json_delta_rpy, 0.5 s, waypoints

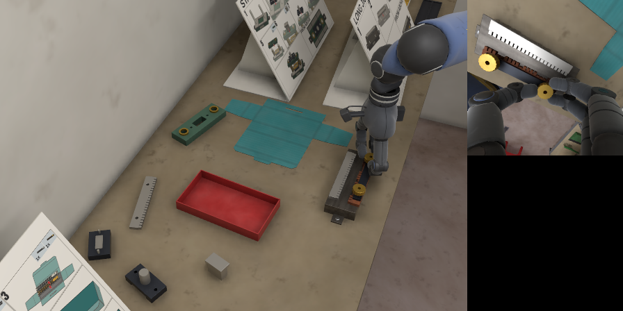R 527 -231 47, 0 1 -100, 70 -71 -1, 16, tips 0 -23 159, 15 16 160, -15 15 160. Base. Camera 86 670 987, 50 -52 -69, -73 -69 -1

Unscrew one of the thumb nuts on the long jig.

{"arm": {"position": {"x": -0.2, "y": -0.5, "z": -0.2}, "rotation": {"roll": -0.1, "pitch": 0.0, "yaw": 0.0}, "grip": 0.01, "thumb": {"thumb_x": 0.0, "thumb_y": 5.3, "thumb_z": -2.3}, "index": {"index_x": 0.0, "index_y": -5.2, "index_z": -2.3}, "middle": {"middle_x": 0.0, "middle_y": -3.6, "middle_z": -1.4}}, "base": {"forward": -0.1, "left": 0.1, "turn_left": 0.0}}
